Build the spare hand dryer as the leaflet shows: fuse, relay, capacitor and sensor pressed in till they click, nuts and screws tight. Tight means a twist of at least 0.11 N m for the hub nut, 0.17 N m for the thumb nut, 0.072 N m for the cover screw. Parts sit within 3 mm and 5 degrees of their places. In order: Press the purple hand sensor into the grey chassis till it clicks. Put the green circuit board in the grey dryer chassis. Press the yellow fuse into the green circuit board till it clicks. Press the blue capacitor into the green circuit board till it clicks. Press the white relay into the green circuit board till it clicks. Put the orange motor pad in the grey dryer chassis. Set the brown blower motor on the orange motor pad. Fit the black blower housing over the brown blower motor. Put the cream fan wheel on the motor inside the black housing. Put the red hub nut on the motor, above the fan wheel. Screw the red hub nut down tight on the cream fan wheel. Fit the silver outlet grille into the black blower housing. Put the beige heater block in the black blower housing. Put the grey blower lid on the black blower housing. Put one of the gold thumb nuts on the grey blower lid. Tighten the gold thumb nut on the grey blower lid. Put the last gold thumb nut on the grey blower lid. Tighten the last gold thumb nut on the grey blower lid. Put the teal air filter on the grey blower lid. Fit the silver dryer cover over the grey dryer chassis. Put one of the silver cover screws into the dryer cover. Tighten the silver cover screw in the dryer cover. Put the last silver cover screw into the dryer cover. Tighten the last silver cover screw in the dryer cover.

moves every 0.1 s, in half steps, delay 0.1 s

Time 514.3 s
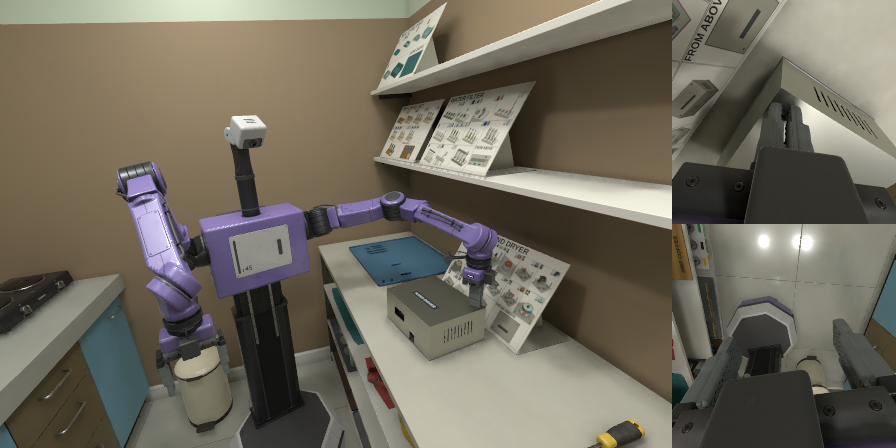C517 R420618380500600500412500453094e379520440 L599638458500600500410500456007e550572526

L499500498500652500500
L499500498500652500500e504518502
L499500498500652500500
L499500498500652500500
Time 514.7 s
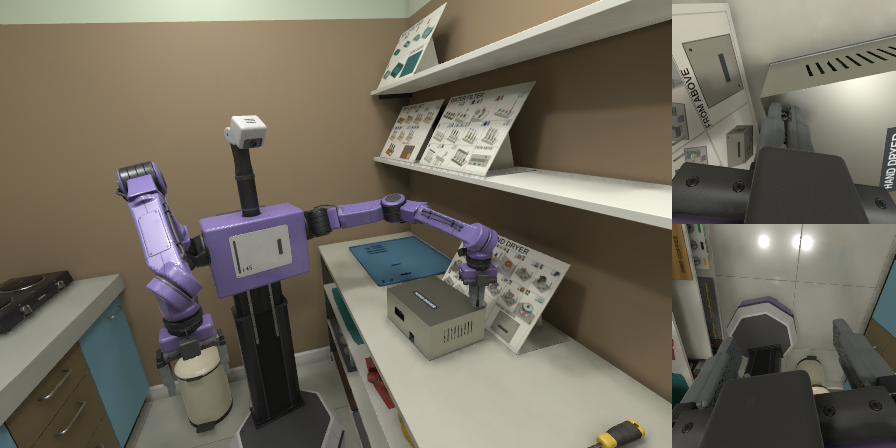C517 R420618380500600500412500453094e380520440 L599638458500600500403500525007e551574526

L499500498500654500500
L497500500500654500500
L497500500500654500500e502514503
L497500500500652500500
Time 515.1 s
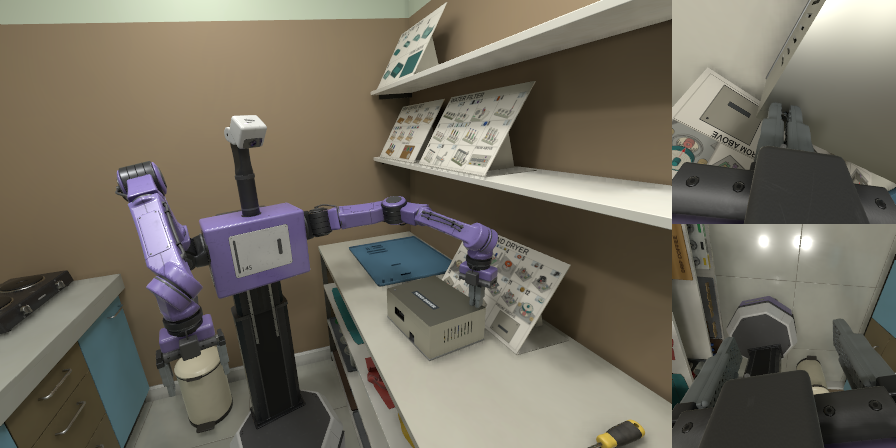C517 R420618380500600500412500453094e380520440 L599638458500600500452500588007e551576527

L497500500500652500500
L497500500500652500500
L497500500500652500500e503516500
L497500500500638500515
